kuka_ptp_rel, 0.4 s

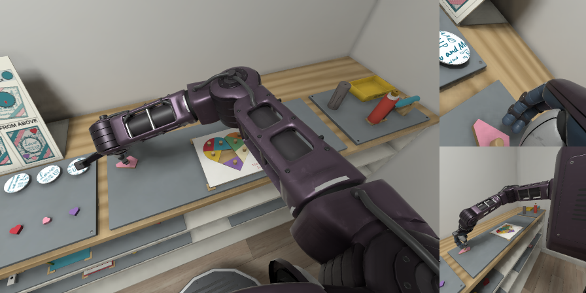R joints 86 6 -105 86 49 -65 83, 539 106 49, 0 0 -100, 98 20 0, 24, tips 12 21 104, 20 58 105, 5 58 105, -8 34 56, -17 33 50. Torso joints 638. Base. Head -22 52. Camera 121 -29 532, 57 -23 -79, -37 -93 0

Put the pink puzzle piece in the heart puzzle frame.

PTP_REL {A1 -1.09, A2 -0.24, A3 -0.38, A4 -0.85, A5 -1.01, A6 0.63, A7 0.15}
GRIP(24.1)
